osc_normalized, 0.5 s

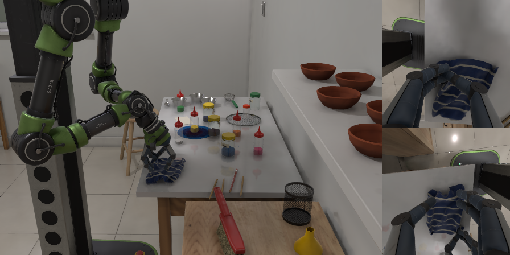R 295 -88 73, -1 3 -100, -100 -4 1, 38, tips 0 -28 146, 12 27 147, -12 27 147. L 259 79 32, 0 0 -100, 100 8 0, 0, tips 0 2 141, 12 -3 143, -12 -5 144. Base. Camera 507 -1347 728, -7 93 -37, 100 7 -1

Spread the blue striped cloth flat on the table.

[0.209, -0.015, -0.010, -0.051, -0.008, -0.032, 0.13, 0.000, -0.040, 0.000, 0.000, 0.039, 0.001, 0.000, 0.037, 0.001, 0.000, 0.000, 0.000, 0.000, 0.000, 0.000, 1.00, 0.000, 0.000, 0.000, 0.000, 0.000, 0.000, 0.000, 0.000, 0.000, 0.000, 0.000, 0.000]
